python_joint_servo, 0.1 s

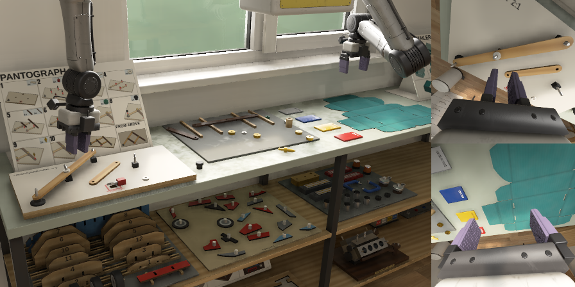R joints -36 17 35 133 34 -106 -12, 165 -447 189, 0 0 -100, 0 -100 0, 94. L joints 13 97 -102 97 19 -10 -93, 35 669 114, -3 16 -99, 30 -94 -16, 22. Torso joints 501. Base. Camera -1130 929 600, 80 -47 -38, -50 -87 2
right.servo_j([-0.620, 0.302, 0.611, 2.314, 0.587, -1.855, -0.213])
right.gripper.move(0.094)
left.servo_j([0.234, 1.688, -1.774, 1.687, 0.337, -0.177, -1.628])
left.gripper.move(0.022)
torso.move(0.501)
base.move(0.000, 0.000, 0.000)

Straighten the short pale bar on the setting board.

left.servo_j([0.195, 1.681, -1.739, 1.664, 0.408, -0.149, -1.646])
